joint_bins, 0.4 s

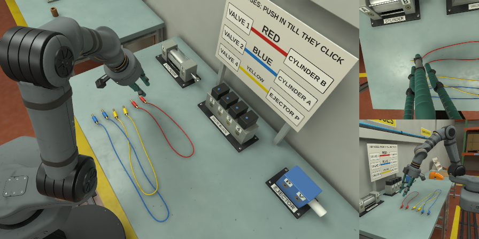R joints 26 -70 14 118 -28 32 15, 528 184 104, 38 15 -92, 57 -82 10, 34. Torso joints 714. Base. Camera 282 -383 787, 34 45 -83, 82 -56 3

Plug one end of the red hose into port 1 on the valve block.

123 128 144 128 112 111 98 67 128 128 128 128
